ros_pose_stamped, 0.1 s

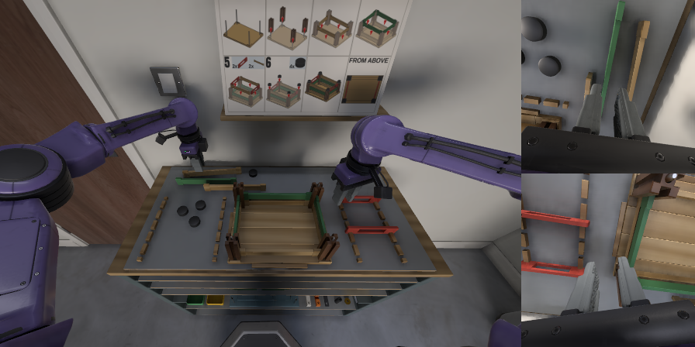R 444 -237 160, 0 0 -100, -31 95 0, 28. L 629 216 111, 0 -1 -100, 100 -2 0, 20. Base. Camera 131 -1 591, 69 -1 -72, -1 -100 0
right_pose: {position: {x: 0.4440, y: -0.2373, z: 0.1602}, orientation: {x: 0.159, y: -0.987, z: -0.001, w: 0.002}}
right_gripper: {position: 0.0278}
left_pose: {position: {x: 0.6288, y: 0.2155, z: 0.1110}, orientation: {x: 0.714, y: 0.700, z: -0.002, w: 0.002}}
left_gripper: {position: 0.0203}
base: {forward: 0.0000, left: 0.0000, turn_left: 0.000}

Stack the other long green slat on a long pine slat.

right_pose: {position: {x: 0.4528, y: -0.2646, z: 0.1616}, orientation: {x: 0.253, y: -0.968, z: -0.001, w: 0.002}}
right_gripper: {position: 0.0247}
left_pose: {position: {x: 0.6287, y: 0.2151, z: 0.1114}, orientation: {x: 0.713, y: 0.701, z: -0.001, w: 0.002}}
